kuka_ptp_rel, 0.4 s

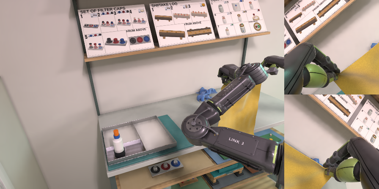R joints 91 38 -58 119 38 -91 61, 534 -115 368, 57 5 -82, 82 7 57, 0, tips 15 42 125, 24 49 125, 6 49 127, -10 43 56, -22 42 51. L joints 88 37 -55 120 39 -89 58, 531 100 366, 56 -9 -82, -81 13 -57, 0, tips 14 -43 125, 24 -50 125, 6 -48 125, -10 -43 56, -22 -42 51. Torso joints 405. Base. Camera -148 694 699, 88 -23 -41, -28 -95 -9

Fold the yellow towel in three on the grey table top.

R: PTP_REL {A1 -0.63, A2 -1.52, A3 -0.76, A4 -5.63, A5 -1.11, A6 3.60, A7 -2.60}
L: PTP_REL {A1 -0.80, A2 -1.20, A3 -0.50, A4 -5.50, A5 -0.87, A6 3.74, A7 -2.50}
